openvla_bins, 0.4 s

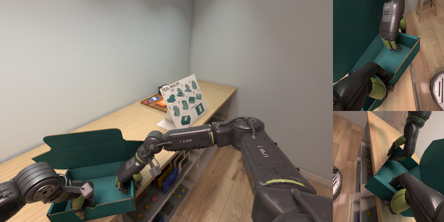R -136 299 566, 1 88 48, -96 14 -23, 25, tips 15 27 124, 21 66 125, 4 66 125, -12 67 122, -27 69 109. L -264 324 470, -3 97 23, -12 22 -97, 0, tips 17 -38 123, 23 -54 125, 5 -49 123, -12 -46 120, -28 -51 109. Base. Head -36 29. Camera 1407, 0 -88 -48

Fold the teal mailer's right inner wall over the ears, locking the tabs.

134 99 107 122 119 149 84 128 124 128 128 130 128 128 130 128 128 130 128 128 131 128 128 128 128 128 128 128 0 128 128 128 128 128 128 128 129 127 128 128 128 128 128 128 128 128 128 128 128
